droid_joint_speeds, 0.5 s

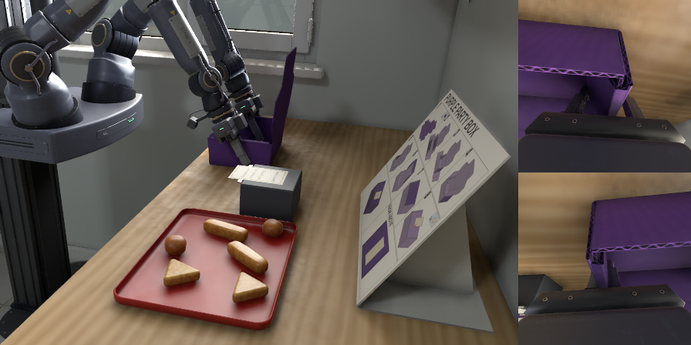R joints -45 64 -34 100 -21 3 46, 551 -33 25, 50 1 -87, -5 100 -1, 9. L joints -23 52 -33 110 -36 -5 42, 540 203 23, 47 2 -88, -4 100 0, 61. Torso joints 561. Base. Camera 817 -1092 437, -19 90 -38, 97 23 5

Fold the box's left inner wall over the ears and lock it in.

[0.00, -0.01, 0.00, 0.00, 0.00, 0.01, 0.00, 0.94, -0.04, 0.05, -0.08, 0.01, -0.10, -0.08, 0.14, 0.52, -0.003, 0.000, 0.000, 0.000]
